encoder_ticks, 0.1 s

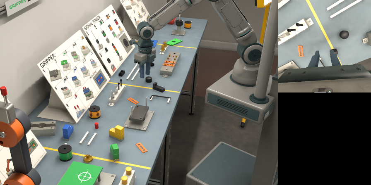R joints -43 31 8 95 -5 54 52, 413 397 91, 0 0 -100, 1 -100 0, 33. Torso joints 480. Base. Camera -568 1623 899, 55 -66 -50, -77 -64 0
1564,2398,2138,3132,1992,2666,2635,33,480,0,0,2048

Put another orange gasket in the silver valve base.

1503,2454,2130,3033,1992,2709,2721,33,480,0,0,2048
